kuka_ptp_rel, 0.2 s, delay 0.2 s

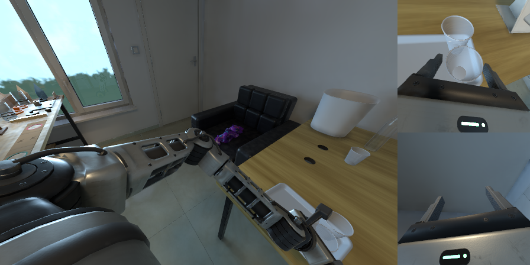R joints 80 114 -4 112 -2 -22 -94, 83 -425 916, 23 -2 97, -50 -86 10, 97. L joints 70 7 -111 93 10 -45 -97, 442 -143 64, 55 -56 -62, -71 -71 1, 94. Torso joints 410. Base. Head 38 35. Camera 109 54 550, 65 50 -57, 62 -79 0

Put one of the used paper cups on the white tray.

L: PTP_REL {A1 3.75, A2 1.36, A3 1.78, A4 5.11, A5 3.18, A6 -4.53, A7 0.16}
L: GRIP(99.5)
